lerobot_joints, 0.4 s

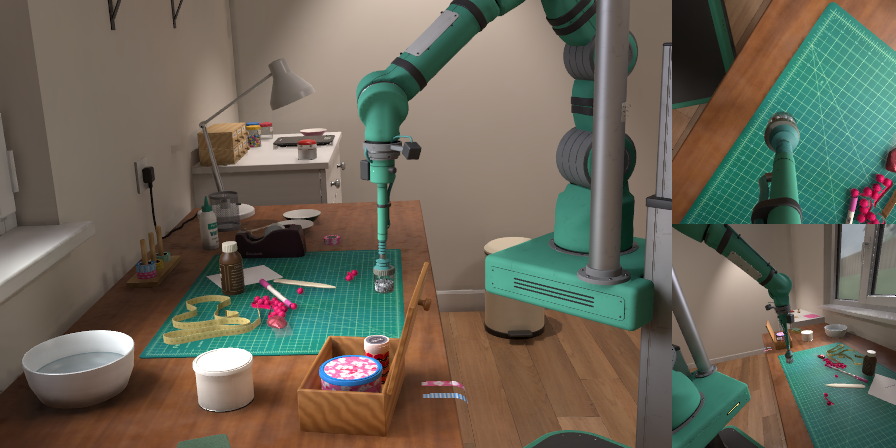R joints -66 -1 28 103 -15 57 52, 241 416 96, 1 3 -100, 1 100 3, 0. Torso joints 455. Camera -751 1371 535, 74 -63 -25, -66 -75 -5
{"j1.pos": -66.4, "j2.pos": -0.8, "j3.pos": 27.7, "j4.pos": 102.5, "j5.pos": -15.1, "j6.pos": 56.7, "j7.pos": 52.0, "grip.pos": 0, "t1.pos": 454.9}

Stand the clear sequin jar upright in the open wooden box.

{"j1.pos": -70.6, "j2.pos": -11.3, "j3.pos": 25.6, "j4.pos": 106.2, "j5.pos": -14.4, "j6.pos": 52.3, "j7.pos": 53.6, "grip.pos": 0, "t1.pos": 455.0}
